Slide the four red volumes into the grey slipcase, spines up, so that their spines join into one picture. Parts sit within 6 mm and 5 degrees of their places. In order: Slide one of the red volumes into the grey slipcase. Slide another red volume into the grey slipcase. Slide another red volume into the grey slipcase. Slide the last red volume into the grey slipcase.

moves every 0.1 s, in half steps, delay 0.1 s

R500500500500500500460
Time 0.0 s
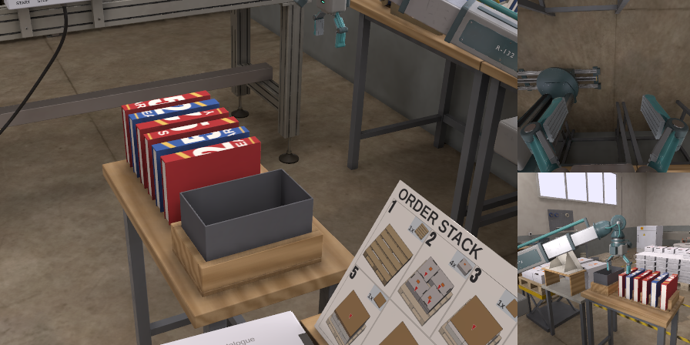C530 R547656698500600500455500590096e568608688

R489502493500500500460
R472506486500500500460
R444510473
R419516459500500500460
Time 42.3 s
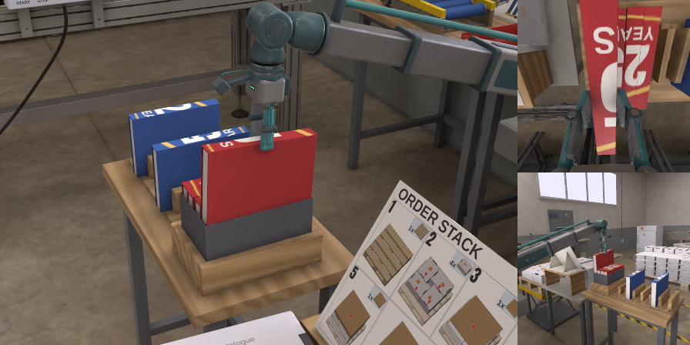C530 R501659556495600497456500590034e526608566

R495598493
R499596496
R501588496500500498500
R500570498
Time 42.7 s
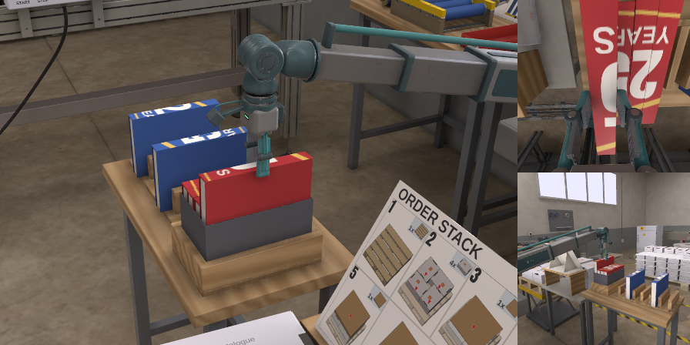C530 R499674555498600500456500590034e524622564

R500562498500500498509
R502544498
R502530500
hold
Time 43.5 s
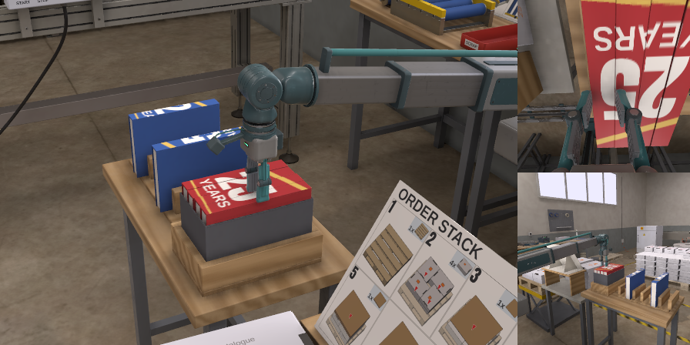C530 R499686554499600500456500590033e523633563

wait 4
R498500500
hold
hold
R500482500500500500540
R500460500500500500540
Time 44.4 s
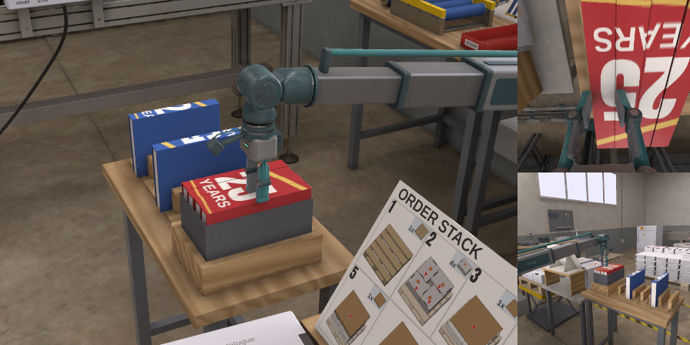C530 R499686554499600500456500590033e523632563

R500426500500500500540
R500402500500500500540
R500388500500500500540
R500388500500500500533
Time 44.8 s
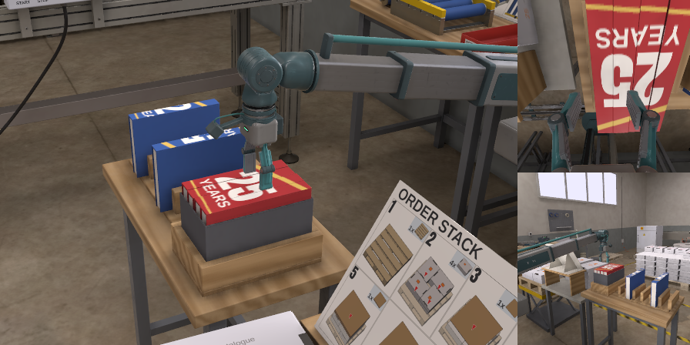C530 R499676554499600500456500590070e523625563

R500404500
R500424500
R500454500
R500476500
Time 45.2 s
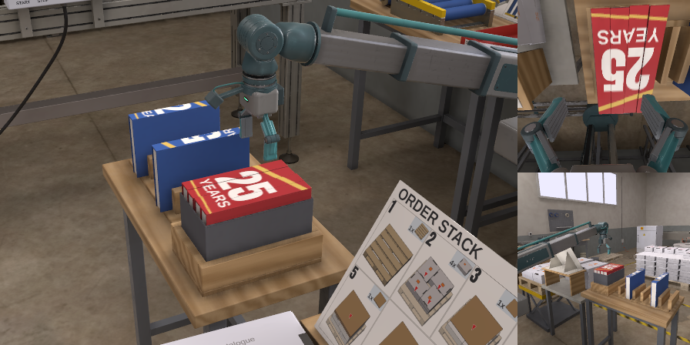C530 R499661554499600500456500590096e523611563

hold
hold
hold
hold
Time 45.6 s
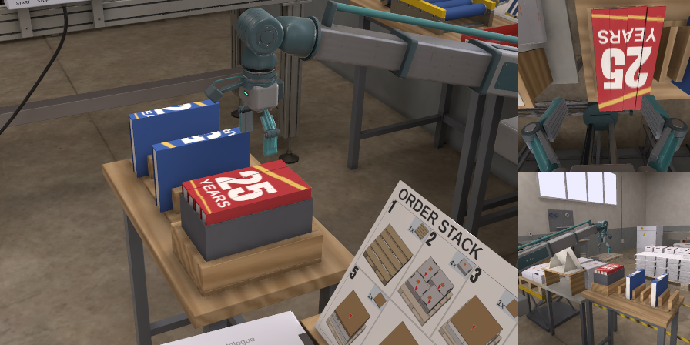C530 R499659554499600500456500590096e522609563

hold
hold
hold
hold
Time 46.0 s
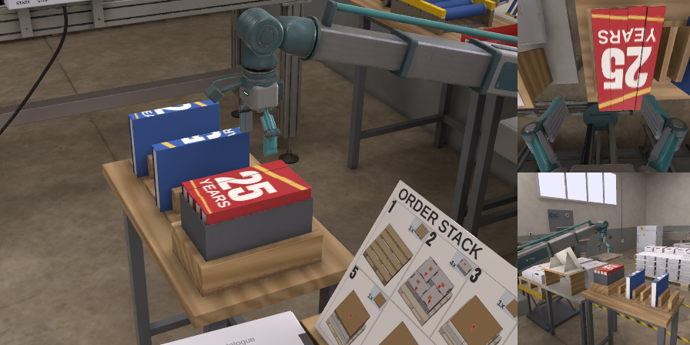C530 R499659554499600500456500590096e522609563

hold
hold
hold
hold
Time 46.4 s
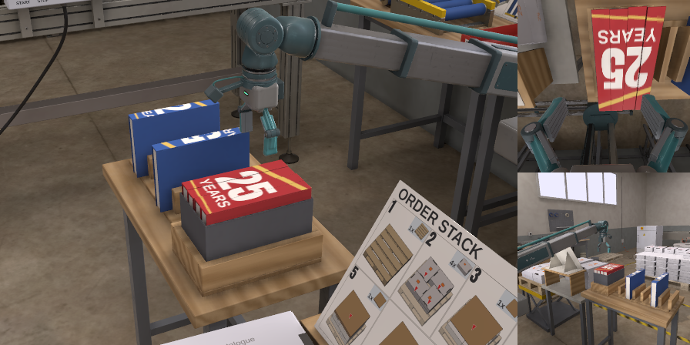C530 R499659554499600500456500590096e522609563

done
